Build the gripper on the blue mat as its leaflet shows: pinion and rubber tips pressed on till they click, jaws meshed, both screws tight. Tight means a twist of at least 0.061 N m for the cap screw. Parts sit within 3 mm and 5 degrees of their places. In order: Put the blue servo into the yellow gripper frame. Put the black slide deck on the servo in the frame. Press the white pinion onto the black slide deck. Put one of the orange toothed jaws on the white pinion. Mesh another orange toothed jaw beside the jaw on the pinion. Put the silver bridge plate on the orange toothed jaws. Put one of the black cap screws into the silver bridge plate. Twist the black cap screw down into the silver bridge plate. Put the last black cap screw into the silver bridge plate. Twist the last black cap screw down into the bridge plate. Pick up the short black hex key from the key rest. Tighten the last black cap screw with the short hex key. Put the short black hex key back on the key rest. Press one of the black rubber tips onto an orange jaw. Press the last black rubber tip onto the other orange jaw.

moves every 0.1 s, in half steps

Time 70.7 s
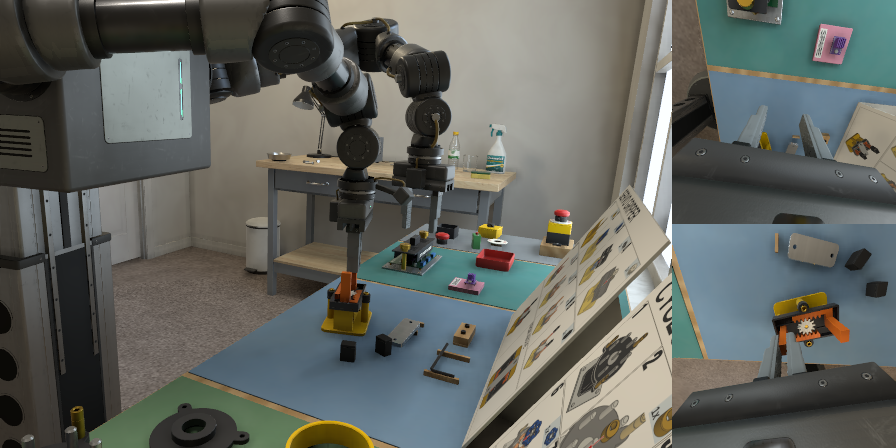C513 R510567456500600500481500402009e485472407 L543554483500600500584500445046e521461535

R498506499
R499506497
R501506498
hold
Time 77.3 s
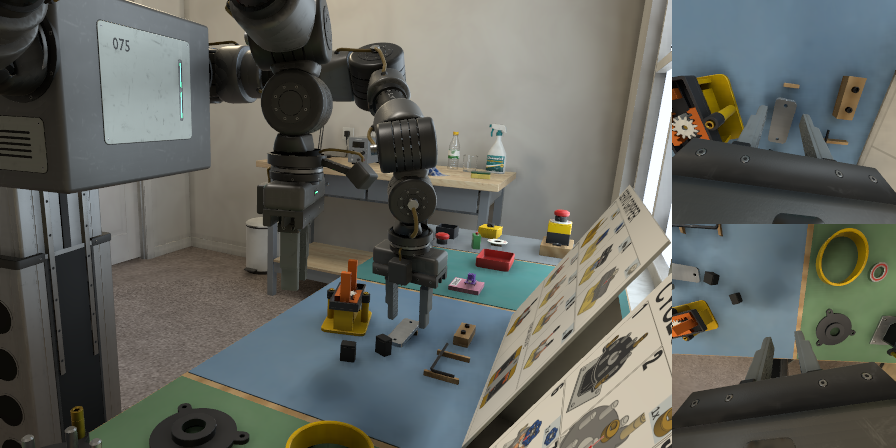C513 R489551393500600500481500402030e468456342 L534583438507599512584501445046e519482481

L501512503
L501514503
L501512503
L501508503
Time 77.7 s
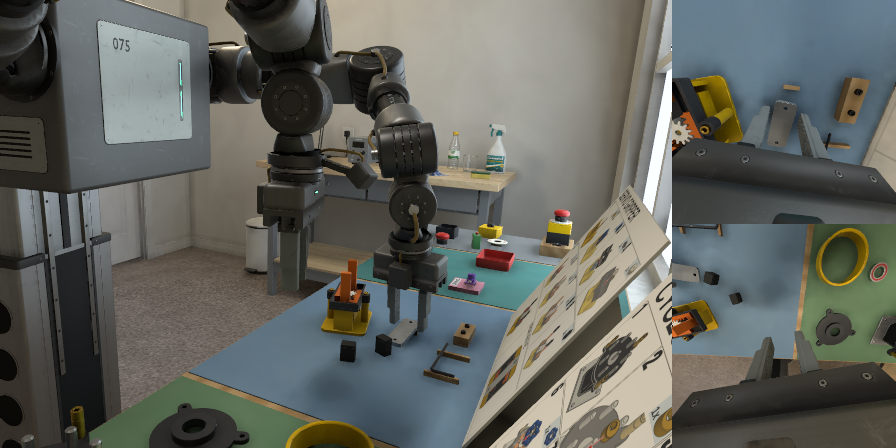C513 R489551393500600500481500402030e468456342 L534585439507599512584501445040e519484481

L501506503
L501504503
hold
hold
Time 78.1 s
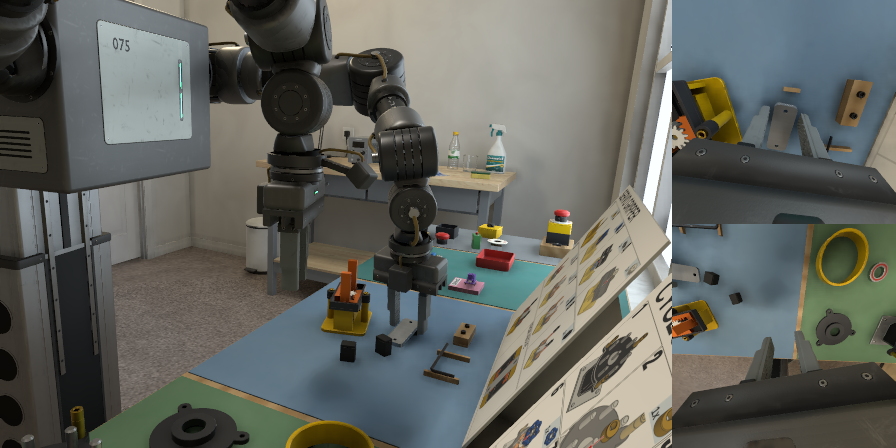C513 R489551393500600500481500402030e468456342 L534586439507599512584501445040e519484481

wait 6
L500500500500500500460
hold
hold
hold
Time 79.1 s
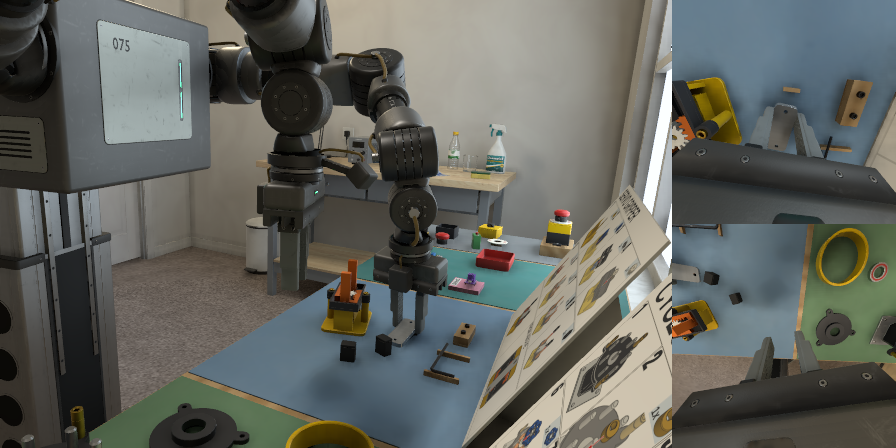C513 R489551393500600500481500402030e468456342 L534586439507599512584501445029e519484481

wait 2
L499488497
L499472497
L501454498500504500500
L499448502499510502500
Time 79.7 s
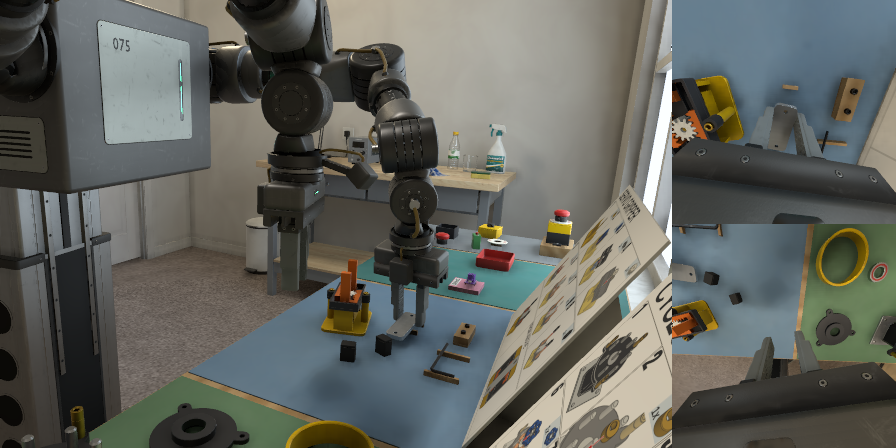C513 R489551393500600500481500402030e468456342 L534582439507599512583501445029e519481482

L501458503499520502500
L500474504498530504500
L501486503498538506500
L500490504498540506500
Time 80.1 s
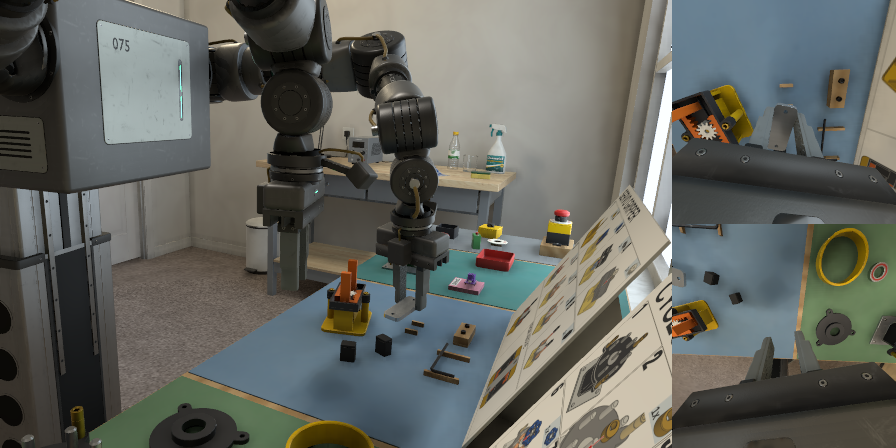C513 R489551393500600500481500402030e468456342 L534576439507599510572502431029e520476484

L500488504498540506500
L500488504497538503500e502476512
L498488504497538503500
L499488502498538506500
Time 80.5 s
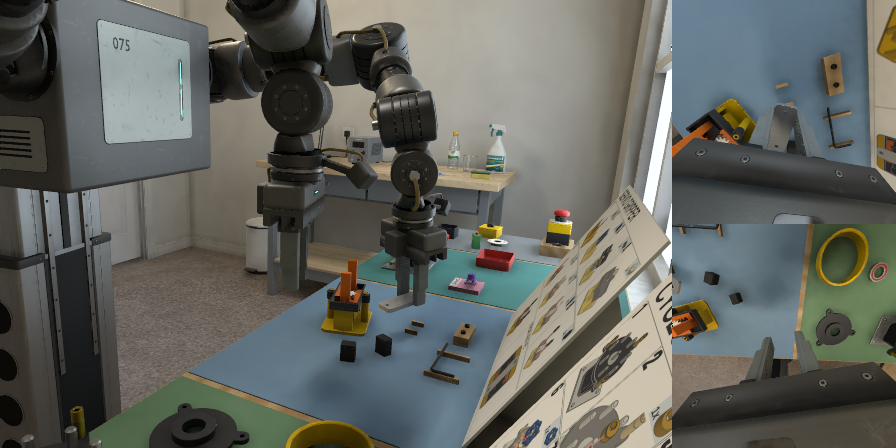C513 R489551393500600500481500402030e468456342 L534574440506600506552502414029e520472487

L499488502498540506500
L502490501498540506500
L499490502496540505500
L499490502498538506500
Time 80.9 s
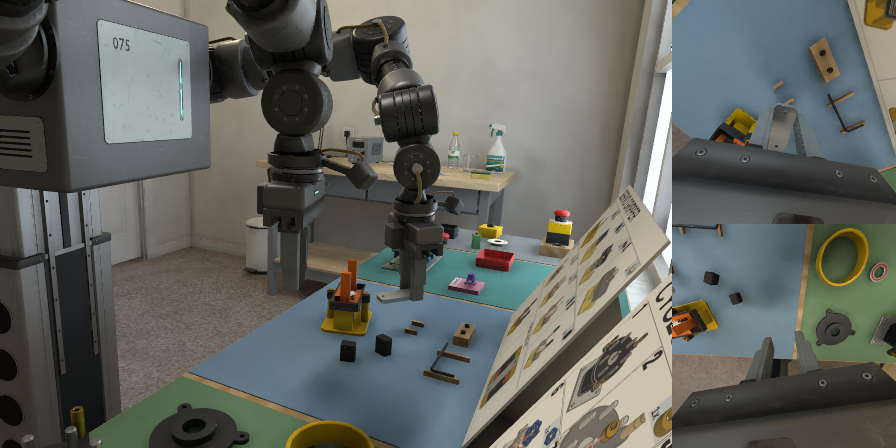C513 R489551393500600500481500402030e468456342 L534572440504600503527502404029e520469489

L500490504498538504500
L498490504498538504500
L495490507496540505500
L488490508496538505500
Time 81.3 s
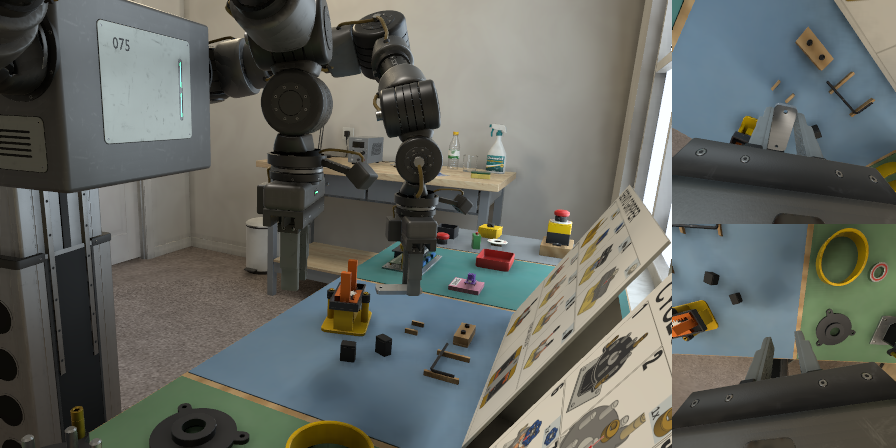C513 R489551393500600500481500402030e468456342 L534570441501600501502501400029e521467491

L474492511498530504500
L460494513499518502500
L444498514500512500500e500484511
L434500513500510500500
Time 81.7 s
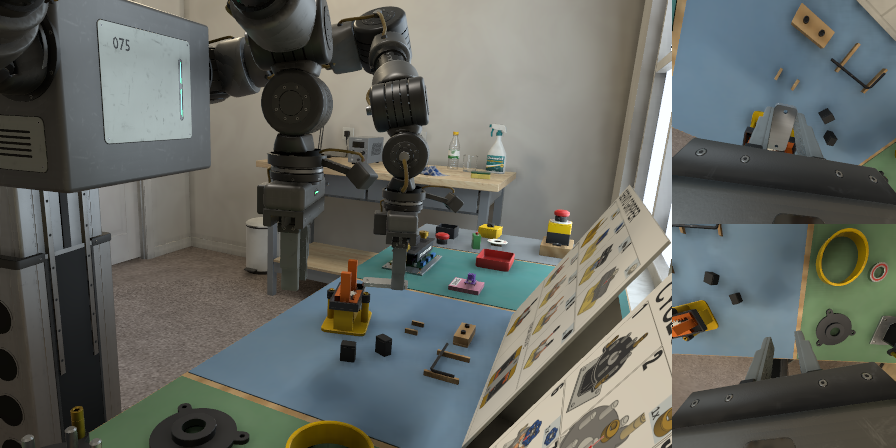C513 R489551393500600500481500402030e468456342 L527569443500600500486500401029e521464494

L431500514500508500500
L435502516499508502500
L455508514
L475514509
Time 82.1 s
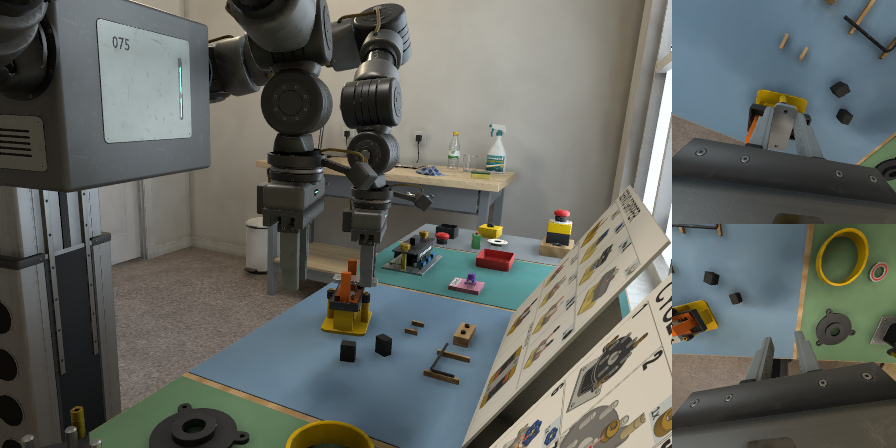C513 R489551393500600500481500402030e468456342 L515569446500600499481499402029e521463496

L490514502502500501500
L496510500
L497506501
L497504501
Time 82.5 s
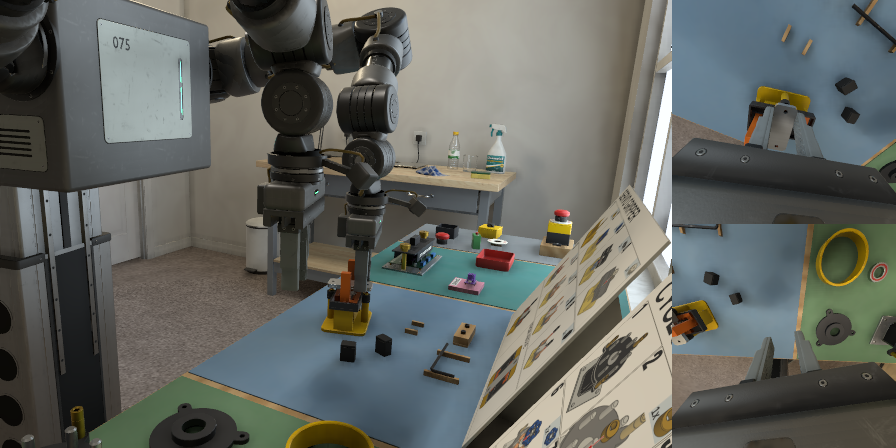C513 R489551393500600500481500402030e468456342 L514572446500600500481500402029e521465495

hold
hold
hold
hold
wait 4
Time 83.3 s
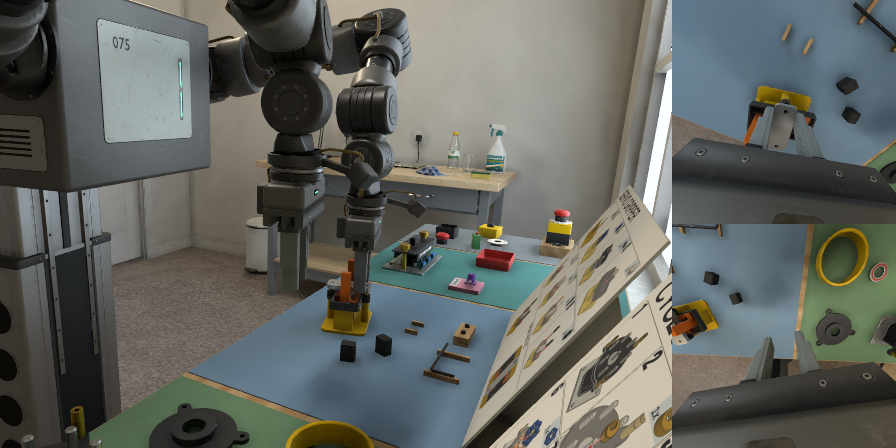C513 R489551393500600500481500402030e468456342 L514572446500600500481500402029e521465495

L499502502
L497504503
L497506503
hold
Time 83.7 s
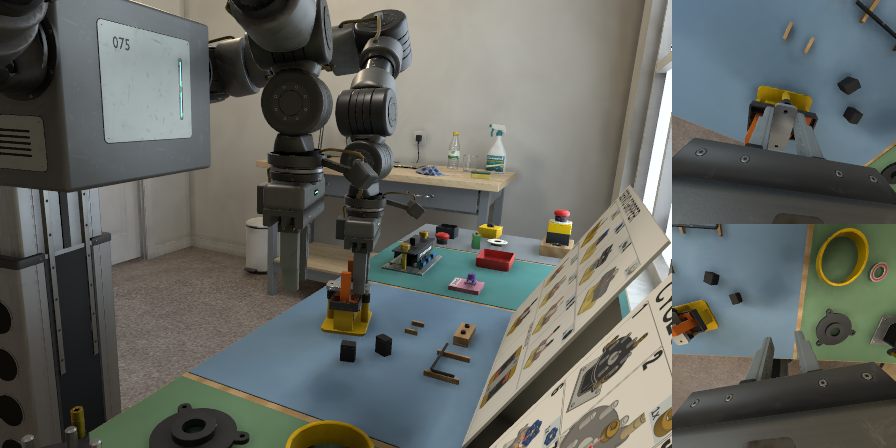C513 R489551393500600500481500402030e468456342 L513573447500600500481500402029e521466495

L498504499
hold
hold
hold
L500500500
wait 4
L501500498
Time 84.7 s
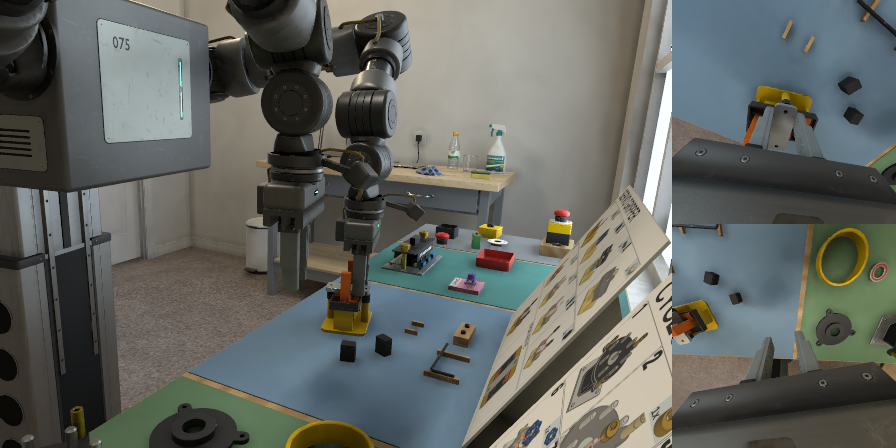C513 R489551393500600500481500402030e468456342 L513573447500600500481500402029e522466495

L501502498
hold
L501504498
L501506498
hold
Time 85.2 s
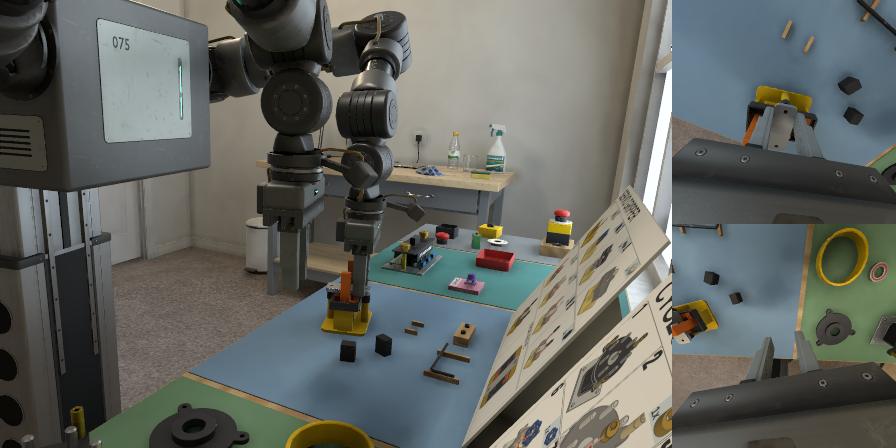C513 R489551393500600500481500402030e468456342 L513573446499600500480500402029e521466494

L501508498
L501510498
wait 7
L498508499
L498504499
hold
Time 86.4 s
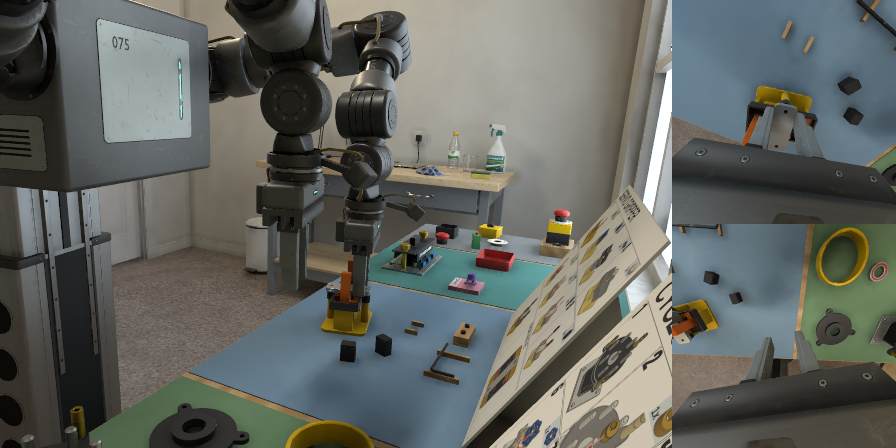C513 R489551393500600500481500402030e468456342 L513573446500600500481500402029e521466494

L500504500
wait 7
L500502500
L500500500
hold
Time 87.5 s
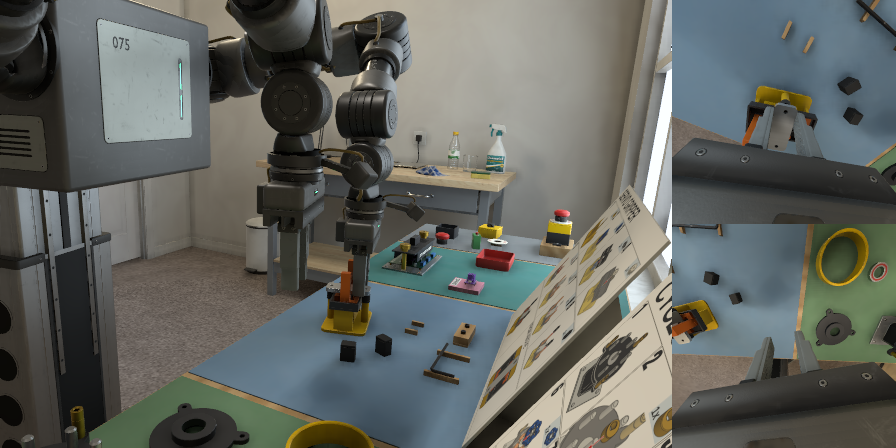C513 R489551393500600500481500402030e468456342 L513573446500600500481500402029e521466494

hold
hold
hold
hold
hold
hold
L499498502
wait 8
L502500501
hold
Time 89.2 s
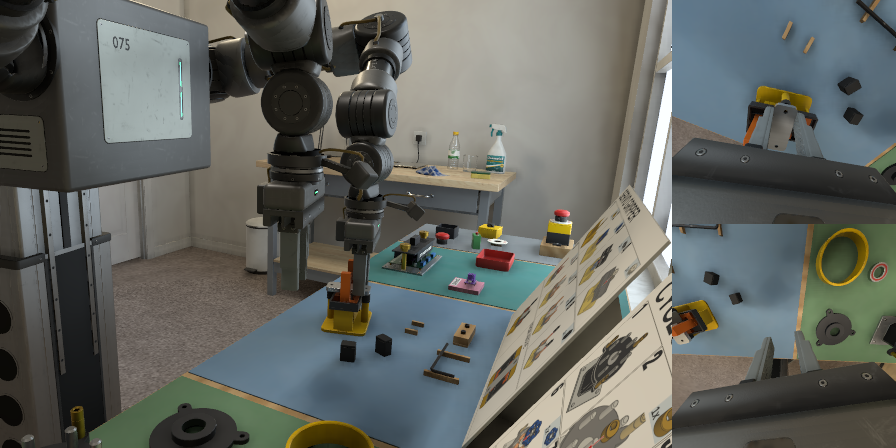C513 R489551393500600500481500402030e468456342 L514573447500600500481500402029e522466495

hold
L500502500
L500504500
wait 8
L497502501
hold
L497500501
hold
hold
hold
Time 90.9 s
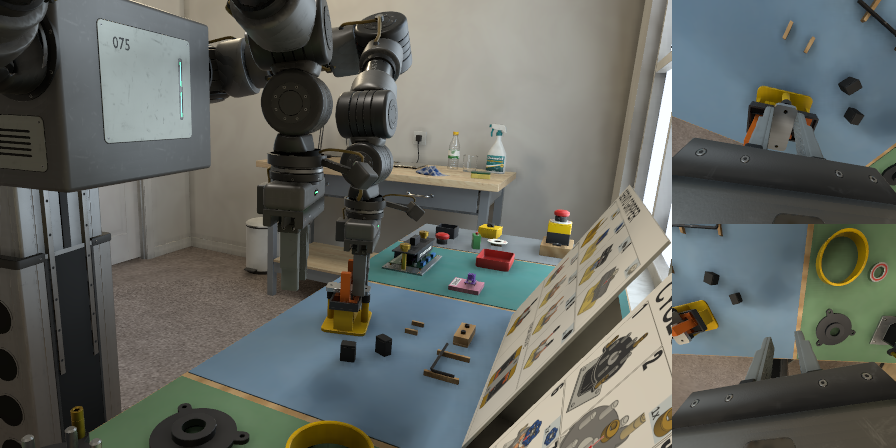C513 R489551393500600500481500402030e468456342 L513573447500600500481500402029e522466495

hold
hold
hold
hold
hold
L499502497
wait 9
L503502499
